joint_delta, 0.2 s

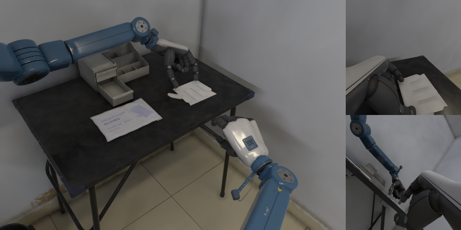R joints 42 11 -39 48 -44 60 66, 850 69 9, 26 82 -51, 0 53 85, 20, tips 21 37 177, 22 95 178, 9 62 105, -15 57 94, -31 56 85. L joints 51 33 -31 49 82 -57 -4, 951 357 31, -5 -59 -81, -100 7 1, 52, tips 22 -16 176, 21 -118 178, 9 -62 105, -14 -57 94, -30 -56 85. Torso joints 330. Camera 264 -392 683, 49 59 -64, 78 -63 2

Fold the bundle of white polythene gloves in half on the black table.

R500500500501500500500501t501500500i500501500m500500500r500500500l500500500 L506492500481499504488489t500494500i500505500m500500499r500500498l500500500
